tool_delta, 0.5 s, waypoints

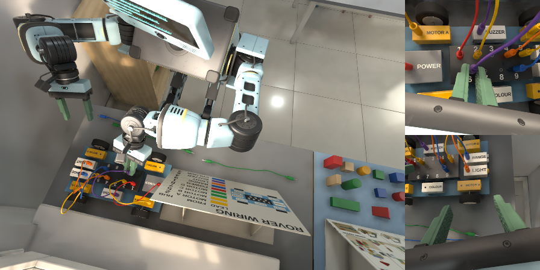R -382 641 331, -1 82 -57, -100 1 3, 65. L -218 730 174, -25 83 -49, -89 0 45, 12. Base. Camera 1565, 4 92 39, 100 -5 0

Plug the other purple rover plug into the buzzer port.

R500500500500499500500 L495498507500500500488 B500500500
